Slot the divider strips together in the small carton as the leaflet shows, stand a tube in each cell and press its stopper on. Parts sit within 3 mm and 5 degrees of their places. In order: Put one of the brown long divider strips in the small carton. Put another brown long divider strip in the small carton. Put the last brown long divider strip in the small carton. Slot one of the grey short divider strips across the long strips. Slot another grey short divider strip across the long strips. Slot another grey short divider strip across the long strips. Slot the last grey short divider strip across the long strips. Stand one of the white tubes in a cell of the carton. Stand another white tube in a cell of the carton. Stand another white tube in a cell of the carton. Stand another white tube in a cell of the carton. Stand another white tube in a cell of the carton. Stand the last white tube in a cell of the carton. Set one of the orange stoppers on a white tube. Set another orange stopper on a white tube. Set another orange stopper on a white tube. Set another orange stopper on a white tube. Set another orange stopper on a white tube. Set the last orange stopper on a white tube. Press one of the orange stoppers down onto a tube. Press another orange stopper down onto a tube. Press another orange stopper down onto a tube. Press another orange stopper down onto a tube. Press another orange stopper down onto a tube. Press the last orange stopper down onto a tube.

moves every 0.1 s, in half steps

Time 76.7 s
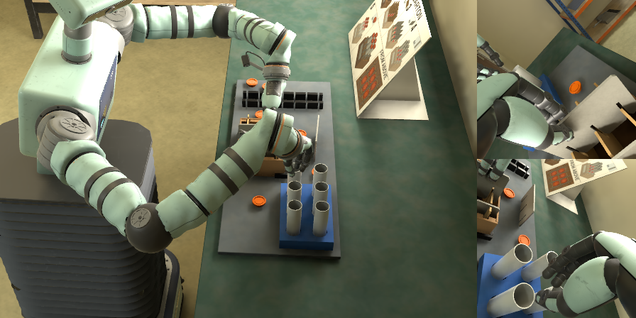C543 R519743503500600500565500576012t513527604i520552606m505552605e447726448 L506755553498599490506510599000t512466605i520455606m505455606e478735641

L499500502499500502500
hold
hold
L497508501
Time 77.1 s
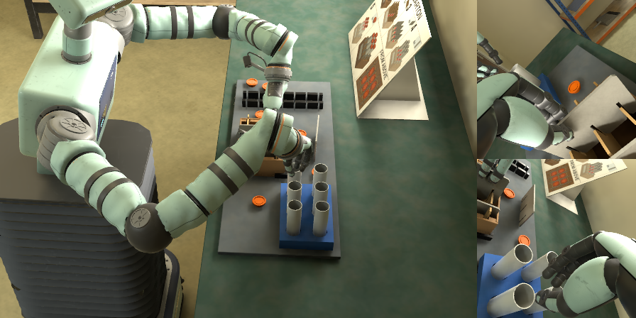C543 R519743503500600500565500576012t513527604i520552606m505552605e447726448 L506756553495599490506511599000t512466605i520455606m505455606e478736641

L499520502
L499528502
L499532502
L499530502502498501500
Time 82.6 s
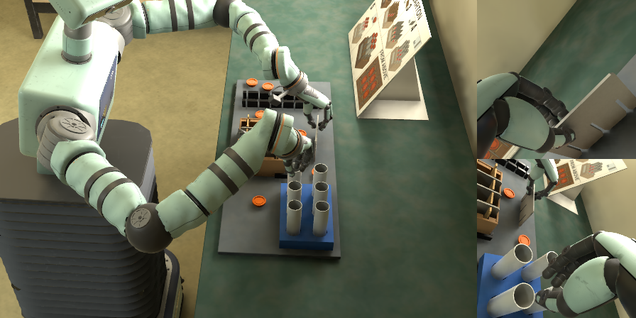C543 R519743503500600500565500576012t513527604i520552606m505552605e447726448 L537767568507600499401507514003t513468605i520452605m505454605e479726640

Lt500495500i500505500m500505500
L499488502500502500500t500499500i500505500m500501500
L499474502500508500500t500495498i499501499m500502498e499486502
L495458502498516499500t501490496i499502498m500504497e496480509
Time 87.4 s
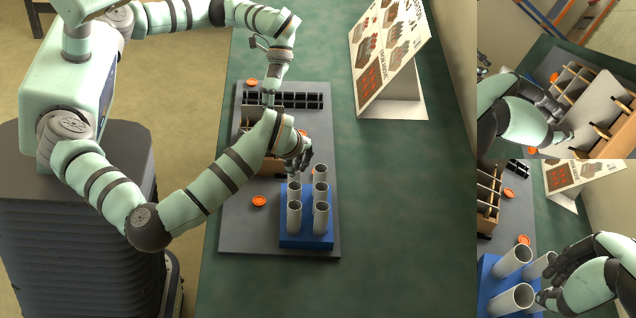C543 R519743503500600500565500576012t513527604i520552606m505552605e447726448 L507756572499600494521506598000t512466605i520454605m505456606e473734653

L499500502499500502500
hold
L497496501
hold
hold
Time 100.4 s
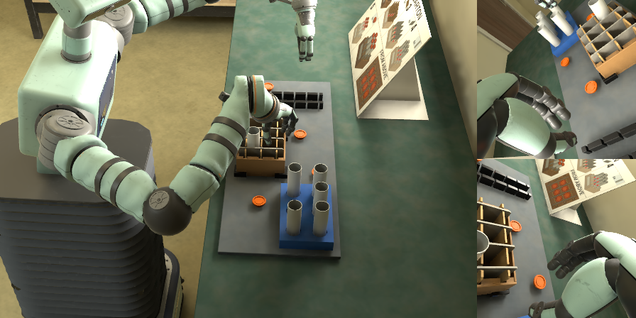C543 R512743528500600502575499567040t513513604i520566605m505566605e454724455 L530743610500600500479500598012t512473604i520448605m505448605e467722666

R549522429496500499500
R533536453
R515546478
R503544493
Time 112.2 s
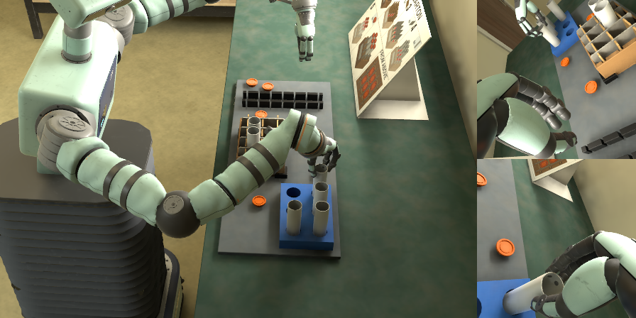C543 R534756517500600500575500566024t514520605i518557606m503556605e459732461 L529743610500600500479500598012t512473604i520448605m505448605e467722666

Rt500510498
R498494499
R496480499
R496464500
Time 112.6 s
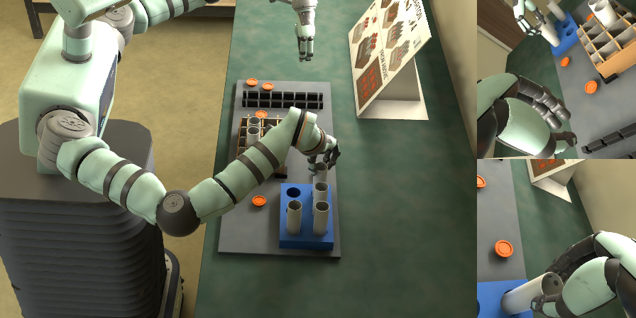C543 R534754517500600500575500566024t514520605i518557606m504556605e459731461 L530743610500600500479500598012t512473604i520448605m505448605e467722666

R497452501
R496444505
R484440524
R472444549
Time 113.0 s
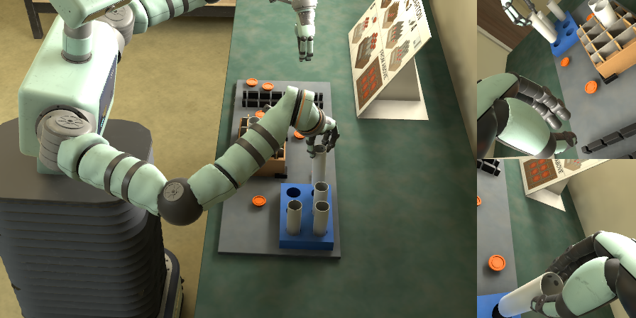C543 R532742521500600500575500566024t514520605i518557606m504556605e460724463 L530743610500600500479500598012t512473604i520448605m505448605e467722666

R463454573
R454462589
R452470595
R449474596
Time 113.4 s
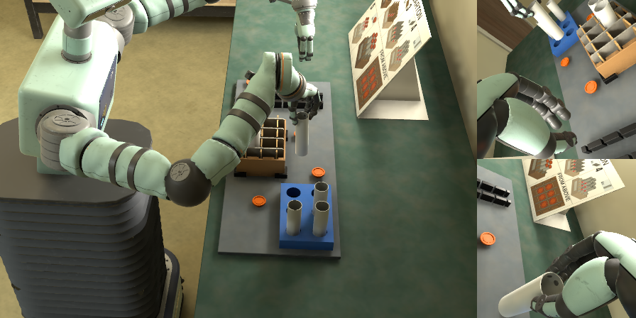C543 R523735541500600500575500566024t514520605i518557606m504556605e464718469 L529743610500600500479500598012t512473604i520448605m505448605e467722666

R448474594
R446476593
R441476591
R436478582
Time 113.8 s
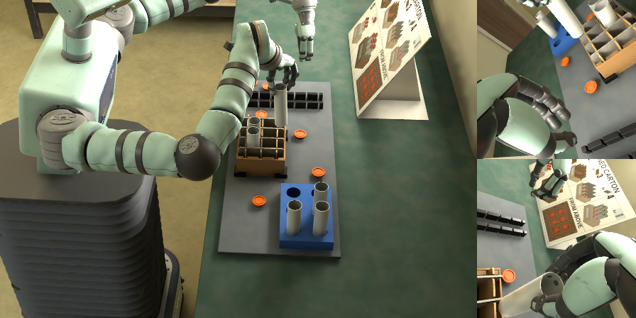C543 R511730561500600500575500566024t514520605i518557606m504556605e467711479 L530743610500600500479500598012t512473604i520448605m505448605e467722666

R424492556
R419508526e500498500
R447522505
R480530496502500501500
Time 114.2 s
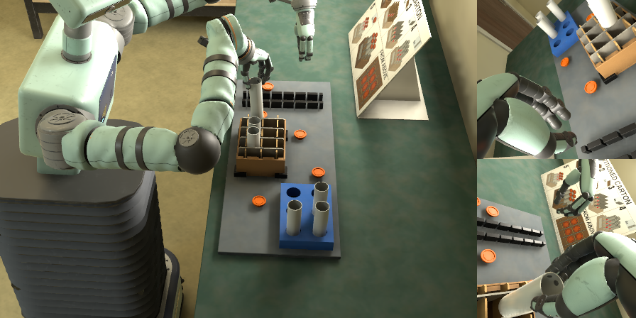C543 R498734567501600500575500566024t514520605i518557606m504556605e468709481 L529743610500600500479500598012t512473604i520448605m505448605e467722666

R497520497
hold
hold
hold
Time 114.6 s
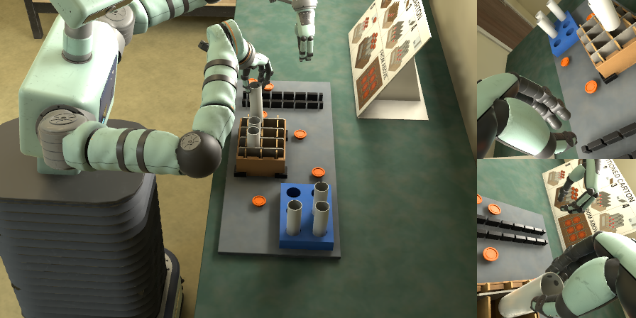C543 R498736567500600500575500566024t514520605i518557606m504556605e468711481 L530743610500600500479500598012t512473604i520448605m505448605e467722666

hold
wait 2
R497498497
R497498497
hold
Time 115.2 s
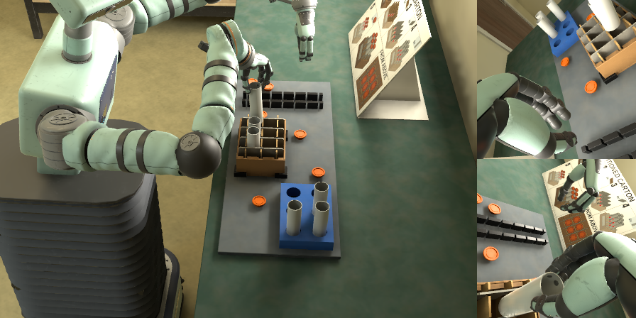C543 R498736567500600500575500566024t514520605i518557606m504556605e468711480 L530743610500600500479500598012t512473604i520448605m505448605e467722666

hold
R500496500502500505500
R501498503505500510500
R499502502
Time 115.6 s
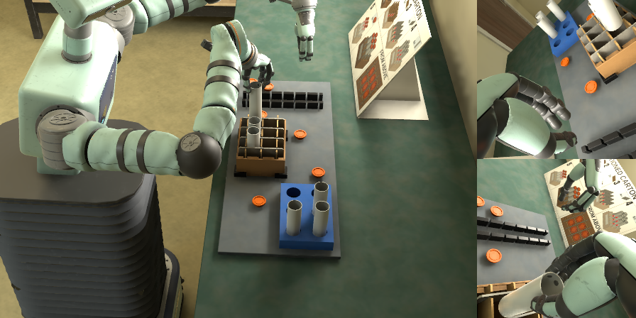C543 R498736568496600502575502566024t514520605i518557606m504556605e468712481 L530743610500600500479500598012t512473604i520448605m505448605e467722666

R497504501
R496508499
R496510499
R498512499
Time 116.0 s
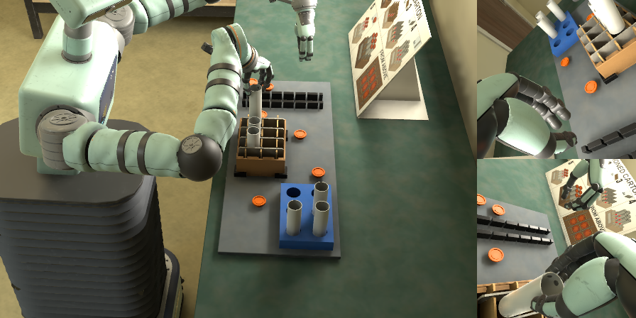C543 R498738568496600502575502566024t514520605i518557606m504556605e468713481 L529743610500600500479500598012t512473604i520448605m505448605e467722666

R498514499
R498508499
hold
R497498497
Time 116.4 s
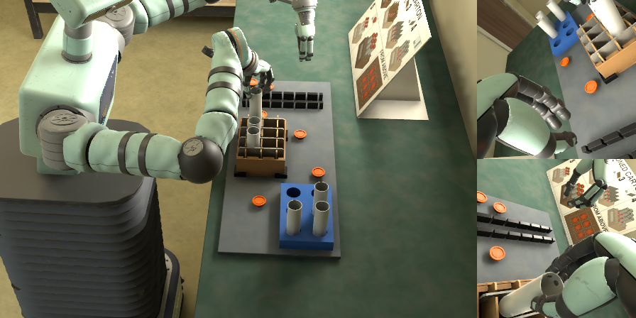C543 R498740568496600502575502566024t514520605i518557606m504556605e469715481 L530743610500600500479500598012t512473604i520448605m505448605e467722666

hold
R496500499
R496512499
R498530499
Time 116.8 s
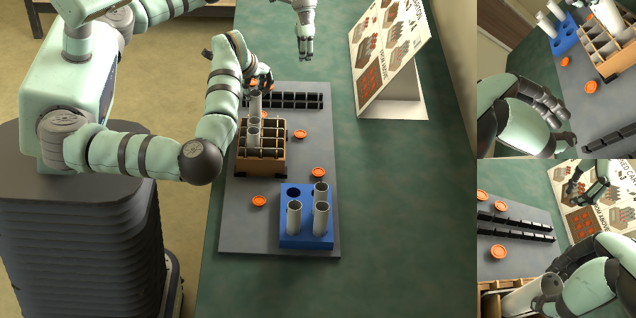C543 R498743568496600502575502566024t514520605i518557606m504556605e469716480 L529743610500600500479500598012t512473604i520448605m505448605e467722666

R498546499499500502500
R497554497
R497548497
R496536499
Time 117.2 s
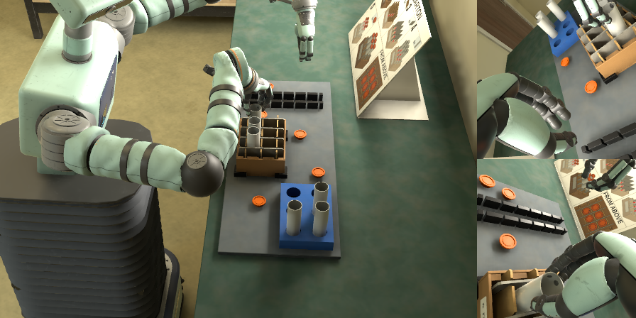C543 R498754568495600502575503566024t514520605i518557606m504556605e469723479 L530743610500600500479500598012t512473604i520448605m505448605e467722666

R496518499
hold
hold
hold
Rt498493500i500505500m500504500
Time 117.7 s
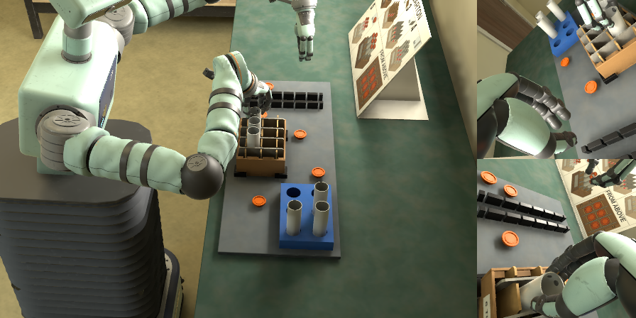C543 R498756568495600502575503566024t514520605i518557606m504555605e469724479 L529743610500600500479500598012t512473604i520448605m505448605e467722666

Rt498491499i500504499m500503499
Rt498490499m500503499
Ri500504500m500504500
Rt499501500m500505501
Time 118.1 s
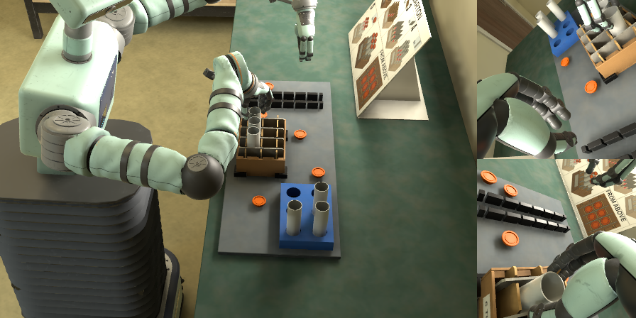C543 R498756568495600502575503566037t512510605i518561605m504559604e469724479 L530743610500600500479500598012t512473604i520448605m505448605e467722666

Rt500504500
Rt500505500
hold
hold
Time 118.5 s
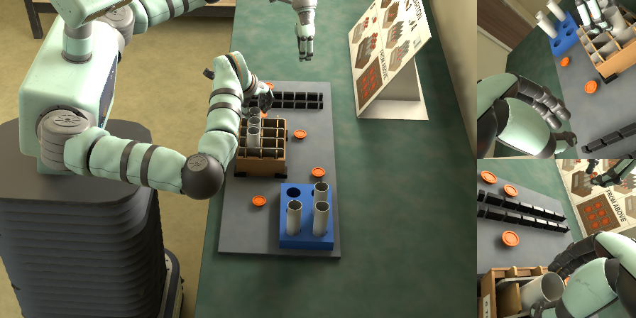C543 R498756568495600502575503566036t512514605i518563606m504563605e469724479 L530743610500600500479500598012t512473604i520448605m505448605e467722666

R499482497t501499500i502502500m502503500
R500466496
R505452483i502502500
R516446463
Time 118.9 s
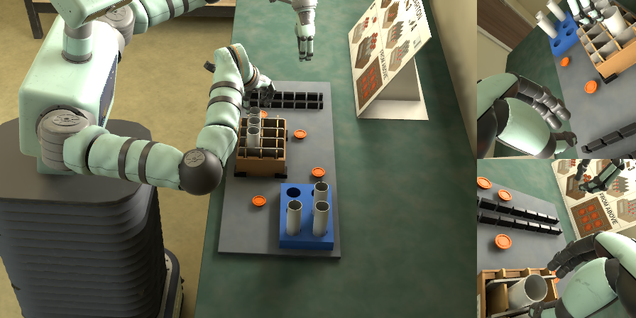C543 R499748565495600502575503566039t513513605i520565606m506566605e468720478 L529743610500600500479500598012t512473604i520448605m505448605e467722666

R530462439501502498500
R541484417e477516450
R545494408499500497500e475524449
R545498408
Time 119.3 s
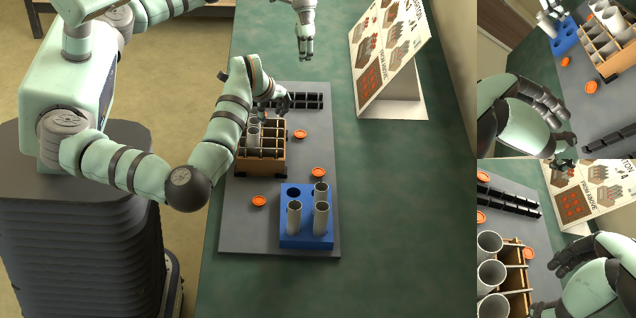C543 R509745547496600502575501566040t513513605i520566606m506566605e463721468 L529743610500600500479500598012t512473604i520448605m505448605e467722666

R546498411499500497500
R545496412
R544498410497500497500
R544498410
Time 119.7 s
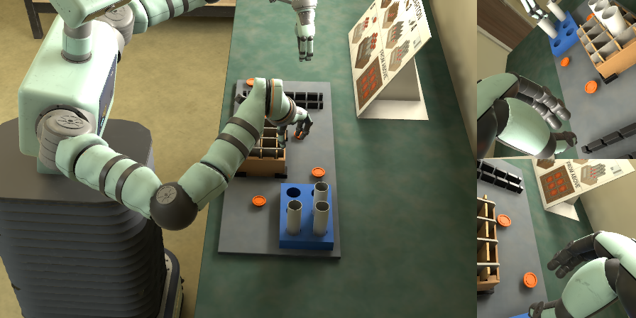C543 R519745527498600501575501566040t513513605i520566606m506566605e457724459 L529743610500600500479500598012t512473604i520448605m505448605e467722666

R546496411
R546498411499502497500
R545502412
R541512417499500497500
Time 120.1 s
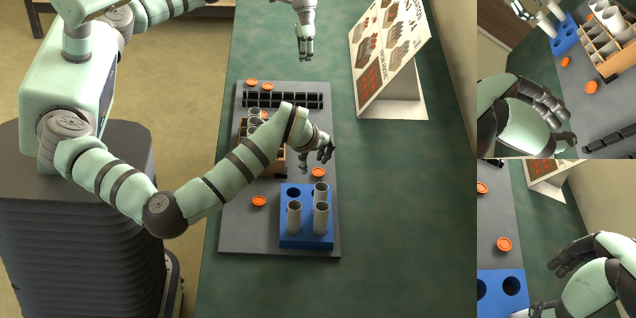C543 R530746507499600501575500566040t513513605i520566606m506566605e454725455 L529743610500600500479500598012t512473604i520448605m505448605e467722666

R526530444
R512546475
R503542493
R498532499
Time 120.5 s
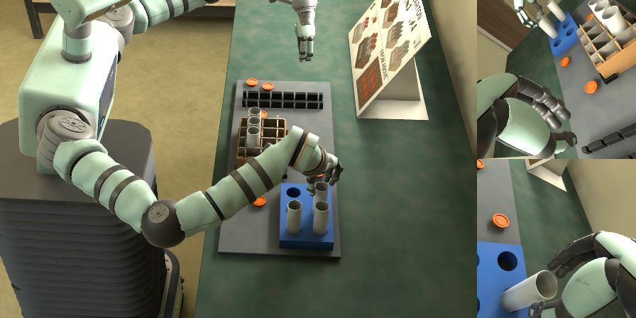C543 R533755501499600501575500566040t513513605i520566606m506566605e453730454 L530743610500600500479500598012t512473604i520448605m505448605e467722666

R497516501
R497502501498500499500
hold
hold
hold
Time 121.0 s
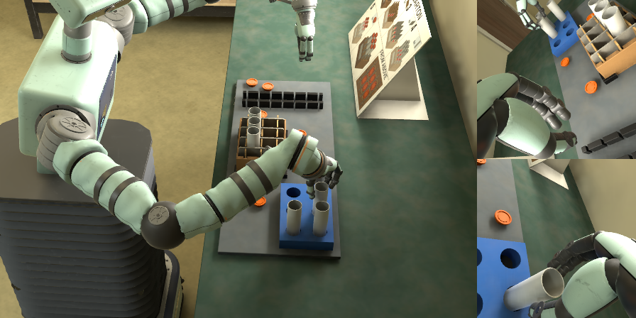C543 R533757501500600500575500566040t513513605i520566606m506566605e453731454 L529743610500600500479500598012t512473604i520448605m505448605e467722666

hold
R497496503
hold
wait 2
R499496502
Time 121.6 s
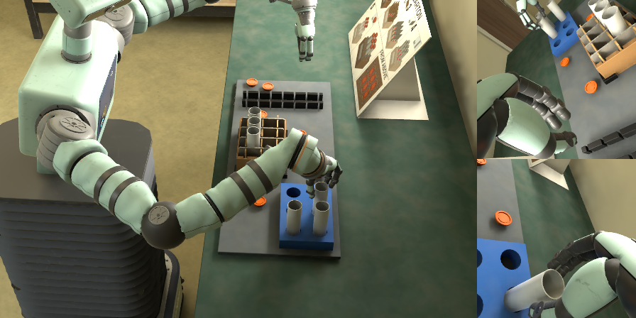C543 R533757502500600500575500566040t513513605i520566606m506566605e453731454 L529743610500600500479500598012t512473604i520448605m505448605e467722666

R501494503
hold
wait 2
Rt501509500i498496500m498496501
hold
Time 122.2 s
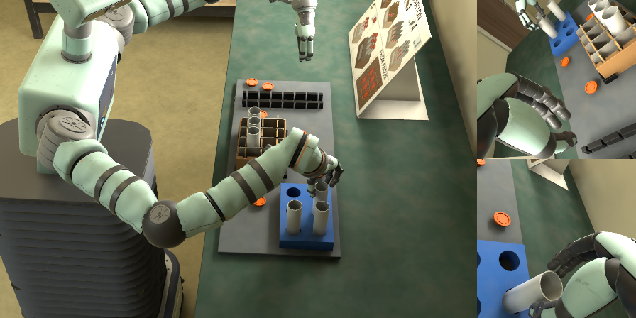C543 R533756502500600500575500566038t513515605i520565606m505565605e453731455 L529743610500600500479500598012t512473604i520448605m505448605e467722666

Rt501508500m498496501
Ri499496500m499495500
Ri500496500m500494499
Rt500503499m500495499
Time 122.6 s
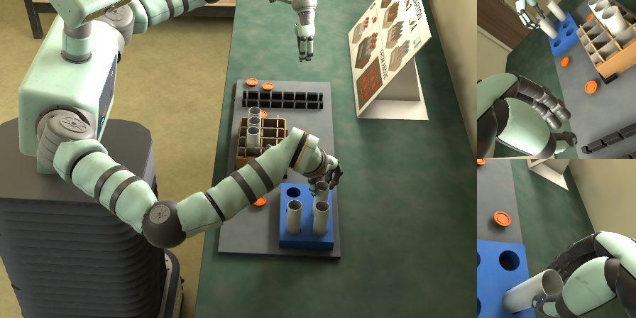C543 R533756502500600500575500566027t514521605i518561606m503560606e453731455 L529743610500600500479500598012t512473604i520448605m505448605e467722666

Rt500505499m500496499
Rt500506499i500497500m500494499
Rt500507499
Rt500508498m501494498
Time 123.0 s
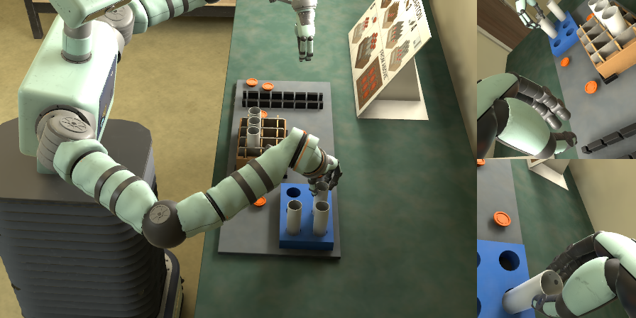C543 R533756502500600500575500566024t514521605i518560606m503557606e453731455 L529743610500600500479500598012t512473604i520448605m505448605e467722666

Rt499509498i500497500m501493497
hold
R498494499
R498482499t498502500m500499500
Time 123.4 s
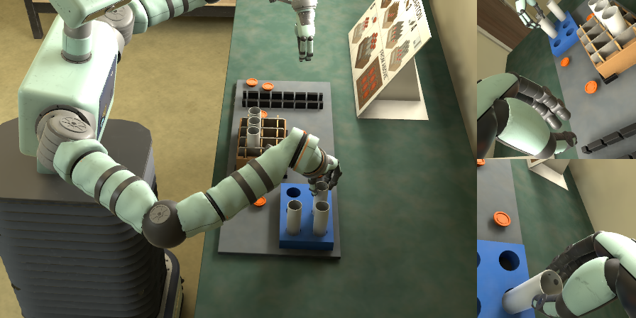C543 R533756502500600500575500566024t514521605i518560606m504556605e454731455 L529743610500600500479500598012t512473604i520448605m505448605e467722666

R496466500t498504499m499498499
R496452500t498506499
R494442504t499509498m499496498
R485442522t500510498m500495498
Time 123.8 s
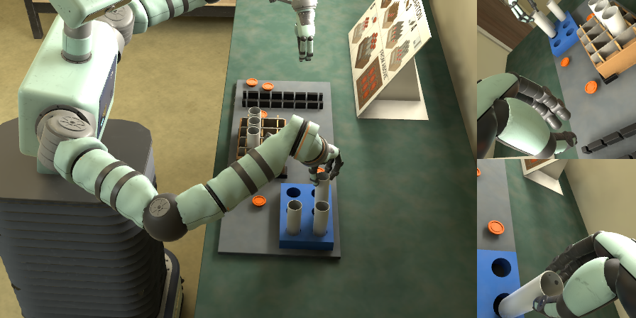C543 R533747502500600500575500566024t512521605i518559606m503557605e454726455 L529743610500600500479500598012t512473604i520448605m505448605e467722666

R472444543t500511498m501494498
R459450566
R449460581
R444466588501500498500
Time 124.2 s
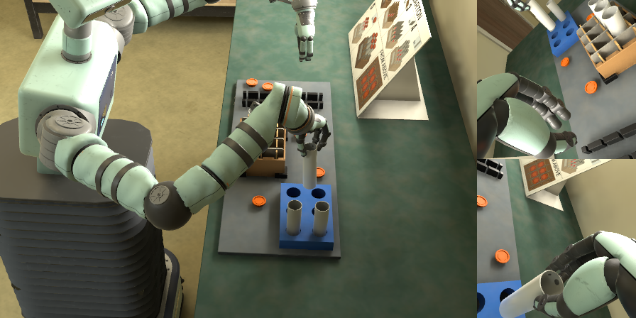C543 R525737516500600500575500566024t512522605i519559606m503557605e456720457 L529743610500600500479500598012t512473604i520448605m505448605e467722666

R443472590
R443476590
R445480590
R446488588
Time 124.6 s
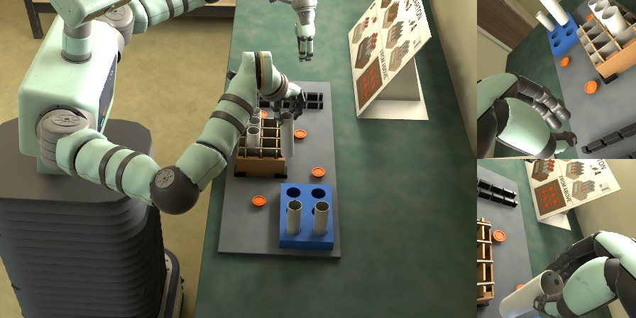C543 R513732536501600500576499565024t512522605i519560606m503557605e459714462 L529743610500600500479500598012t512473604i520448605m505448605e467722666

R449498581
R465514551
R484524519
R495516502
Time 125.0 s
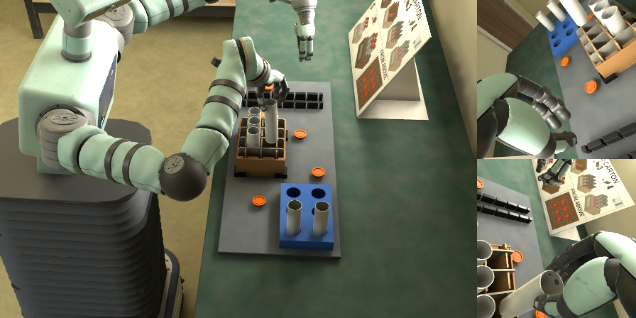C543 R506735548501600500576500566024t512522605i519560606m503557605e462713467 L529743611500600500479500598012t512473604i520448605m505448605e467722666

hold
R498498499
hold
R498496499502500501500
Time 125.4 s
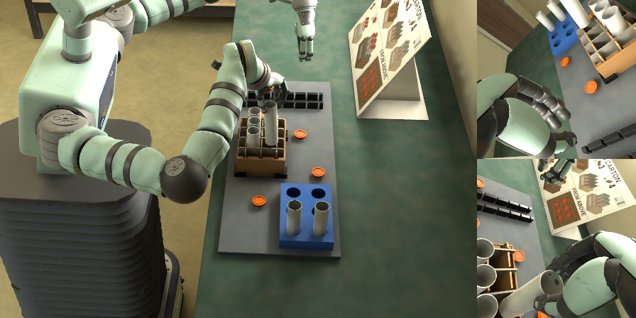C543 R506736548501600500575500566024t512522605i519560606m503557605e462714467 L529743610500600500479500598012t512473604i520448605m505448605e467722666

R497496497505500504500
R497498497507500505500
R499498497508500507500
R499498497508498507500
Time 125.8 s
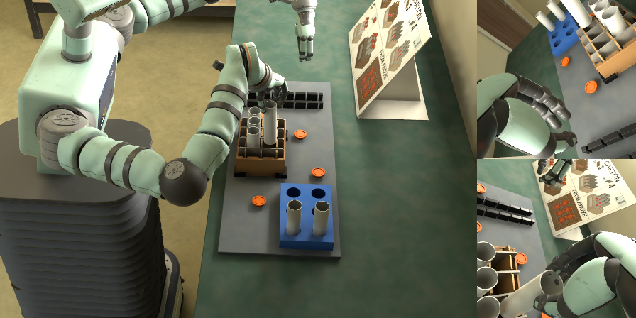C543 R506735548496600505575500566024t512522605i519560606m503557605e462715466 L529743610500600500479500598012t512473604i520448605m505448605e467722666

R496500499
R496504499502500501500
R498508499
R498510499
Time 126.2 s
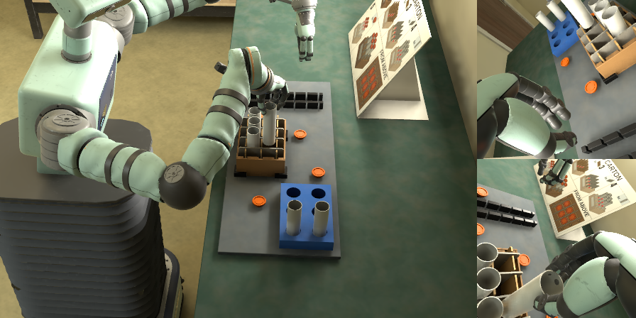C543 R506737548495600507575499566024t512522605i519560606m503557605e461717466 L529743610500600500479500598012t512473604i520448605m505448605e467722666

R496514499
R496514499
R498508499
hold
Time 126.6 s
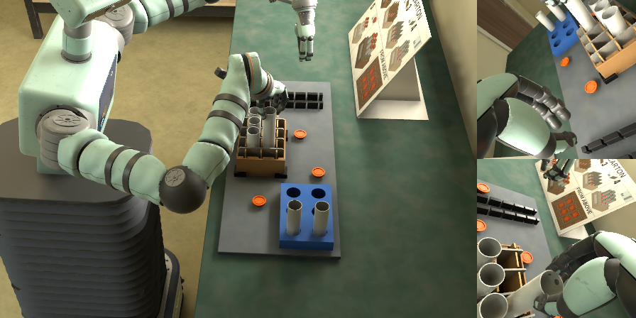C543 R506740548495600507575499566024t512522605i519560606m503557605e461719465 L530743610500600500479500598012t512473604i520448605m505448605e467722666

hold
hold
R496512499
R498530499
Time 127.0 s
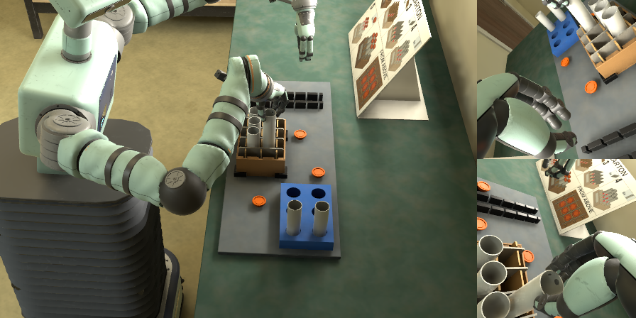C543 R506743548495600507575499566024t512522605i519560606m503557605e461720465 L529743610500600500479500598012t512473604i520448605m505448605e467722666

R498546499
R498554499501500498500
R497548497
R496536499
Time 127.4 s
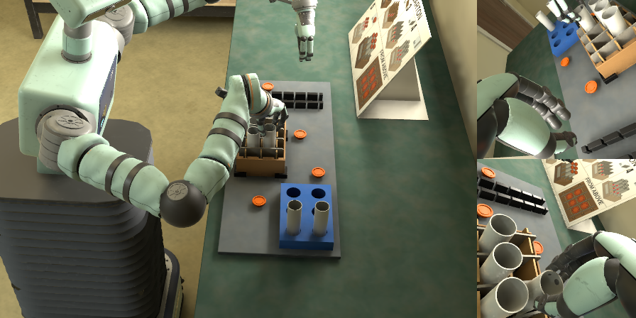C543 R506754548495600507575499566024t512522605i519560606m503557605e461727464 L530743610500600500479500598012t512473604i520448605m505448605e467722666

R498518499
hold
hold
hold
Rt498492500i500504500m500504500
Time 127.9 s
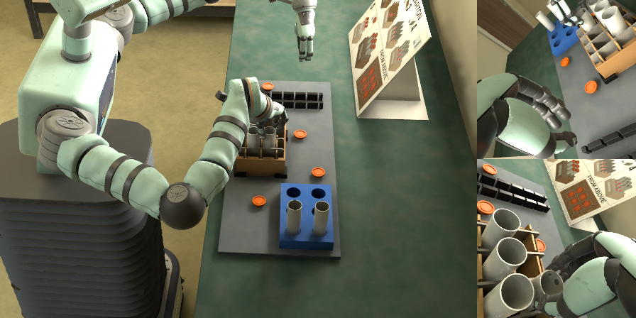C543 R506755548496600507575499566024t512522605i519560606m503557605e460728463 L529743610500600500479500598012t512473604i520448605m505448605e467722666

Rt498491500i500505500m500504499
Rt498490500i500505500
Rt498492499i500502500m500505500
R496496499t499499499i499499499m500503500
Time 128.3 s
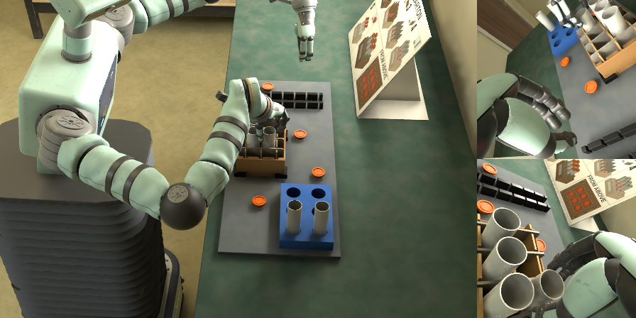C543 R506756548495600507575499566040t510511605i519564606m503562605e460728463 L530743610500600500479500598012t512473604i520448605m505448605e467722666

Rt500503499i499499499
Rm500500501
Rt500503500
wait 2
R498480499t503498501i502502500m502502500
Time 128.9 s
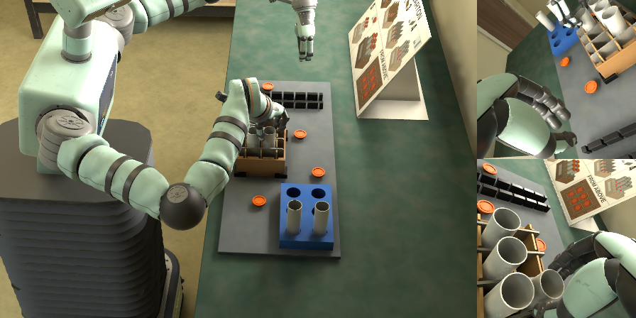C543 R506755548495600507575499566035t510515604i518564606m503563606e460728463 L530743610500600500479500598012t512473604i520448605m505448605e467722666

R498464495
R503456469e494486489
R510456442498500499500t501499500
R516466416496500499500
